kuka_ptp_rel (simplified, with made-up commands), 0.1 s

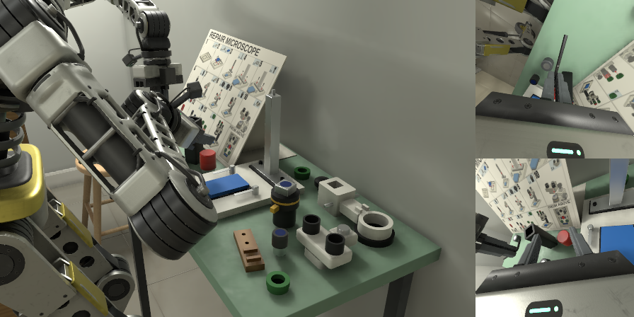R joints 34 42 -79 139 -7 -63 83, 349 -10 117, 68 53 -50, 39 -84 -36, 56. L joints 97 50 -112 132 -93 63 15, 302 125 113, -5 -21 -98, 90 41 -14, 5. Torso joints 405. Base. Camera 78 -847 484, 36 82 -44, 92 -40 -1

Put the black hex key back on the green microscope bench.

R: PTP_REL {A1 1.48, A2 -0.83, A3 -0.69, A4 0.21, A5 2.06, A6 -2.16, A7 -2.57}
L: PTP_REL {A1 -0.61, A2 -0.79, A3 -1.27, A4 0.98, A5 -2.60, A6 0.72, A7 -0.75}
L: GRIP(0.0)
